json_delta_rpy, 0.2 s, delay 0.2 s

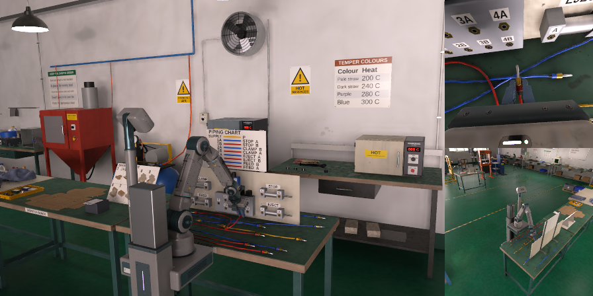R 556 -94 887, 50 -2 -87, -4 -100 0, 14. Base. Camera -1316 -1062 1625, 85 50 -16, 50 -87 -3

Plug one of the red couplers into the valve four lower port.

{"arm": {"position": {"x": 9.7, "y": 0.7, "z": -1.7}, "rotation": {"roll": 0.0, "pitch": 0.1, "yaw": 0.3}, "grip": 0.06}}
